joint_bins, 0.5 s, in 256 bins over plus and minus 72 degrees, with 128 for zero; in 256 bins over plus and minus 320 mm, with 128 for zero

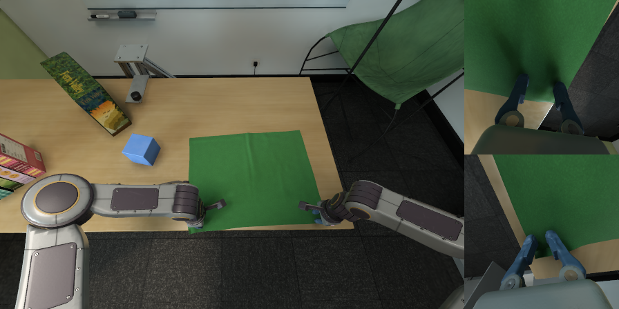R joints 111 58 45 117 61 2 50, 316 -302 755, 0 0 -100, 100 7 0, 14. L joints 100 21 61 115 64 1 95, 311 115 756, 0 2 -100, -100 -7 0, 40. Torso joints 393. Base. Head 0 63. Camera 223 0 1416, 45 0 -89, 0 -100 0

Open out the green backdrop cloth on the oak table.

130 133 125 124 128 127 119 50 128 128 128 128 128 128 128 141 128 128 128 128 128 128
